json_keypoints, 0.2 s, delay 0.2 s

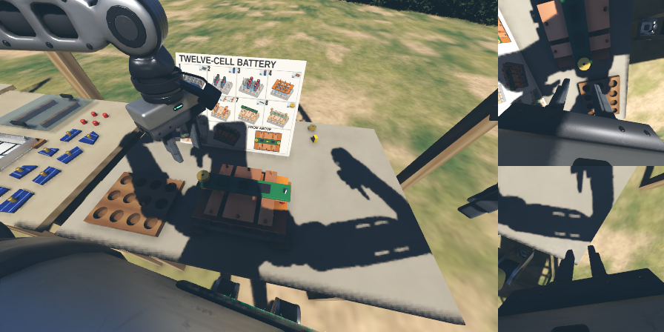R 351 -319 182, 0 0 -100, 72 -69 0, 27. L 320 220 197, 0 0 -100, -95 32 0, 42. Base. Head 16 50. Camera 114 22 447, 61 18 -77, 28 -96 0
{"right": {"points": [351.1, -319.4, 301.6, 334.3, -303.1, 181.6, 368.1, -335.6, 181.6]}, "left": {"points": [319.9, 220.6, 316.7, 290.5, 230.1, 196.7, 349.0, 210.6, 196.7]}, "base": [0.0, 0.0, 0.000], "head": [0.288, 0.879]}

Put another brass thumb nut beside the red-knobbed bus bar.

{"right": {"points": [351.0, -319.2, 301.6, 334.3, -302.9, 181.6, 368.1, -335.4, 181.7]}, "left": {"points": [319.6, 221.4, 316.7, 290.2, 230.8, 196.7, 348.8, 211.3, 196.7]}, "base": [0.0, 0.0, 0.212], "head": [0.287, 0.878]}
